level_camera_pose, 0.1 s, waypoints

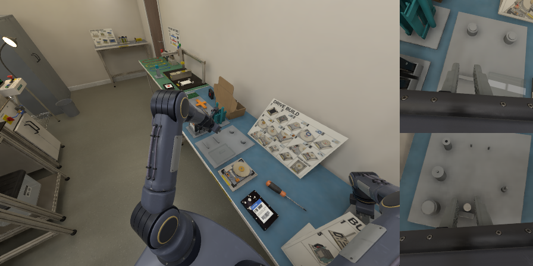R 753 701 149, 41 82 -40, -69 0 -72, 26. L 116 610 631, 49 77 42, 65 0 -76, 24. Camera 736, 0 72 70, 100 0 0
R688675287541582460431500428026 L529652408549577542565500424024

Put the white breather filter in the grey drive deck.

R688677287541582460431500428026 L529653408
